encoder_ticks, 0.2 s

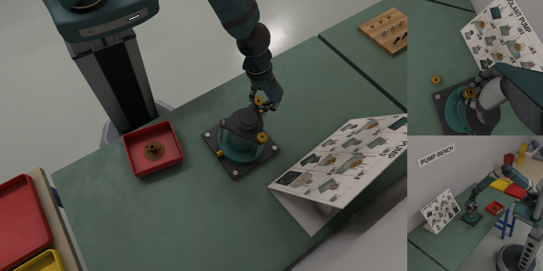R joints -33 44 96 19 0, 529 326 179, -23 -15 -96, 80 53 -28, 21, tips 14 30 124, 24 68 126, 6 64 125. Torso joints 810. Base. Camera 841 -34 837, -39 22 -89, 48 88 0
1669,2553,3141,2261,2049,21,14,30,124,24,68,126,6,64,125,810,0,0,2048

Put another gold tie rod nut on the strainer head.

1668,2540,3177,2214,2049,6,17,43,120,23,57,123,6,60,124,810,0,0,2048
